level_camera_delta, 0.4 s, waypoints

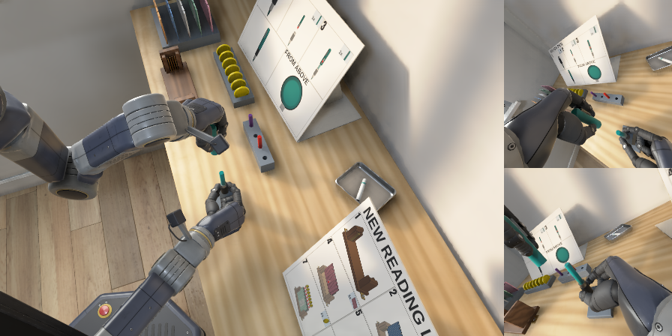R -114 817 470, -13 34 93, 99 0 14, 2, tips 17 35 124, 16 58 126, 6 45 62, -10 43 56, -22 42 51. L -122 684 502, -1 100 5, -45 4 -89, 11, tips 15 -34 124, 24 -60 126, 6 -58 125, -10 -42 56, -22 -42 51. Base. Camera 1666, -5 84 54, 100 6 0

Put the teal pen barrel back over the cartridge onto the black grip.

R501500498500500500498t503527488i504474488m500500500r500500499l500500499 L510501474501491501489t501490497i499505498m500504499r500499499l500500500 B500500500
